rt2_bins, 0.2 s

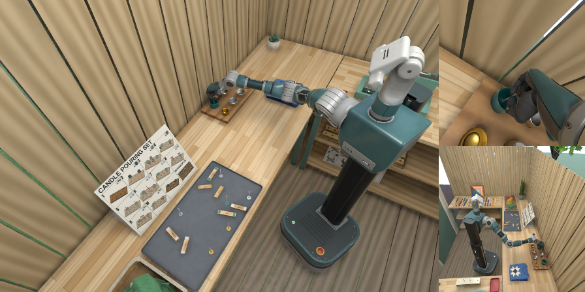R 200 -823 71, 6 -9 -99, 37 -92 11, 0, tips 17 34 106, 19 54 108, 6 43 71, -10 41 64, -21 39 57. Base. Camera 809 226 1187, -31 -53 -79, -82 58 -6

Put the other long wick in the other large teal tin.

0 128 128 128 128 128 128 236 128 126 128 128 133 128 128 128 129 128 128 130 128 128 129 128 128 128
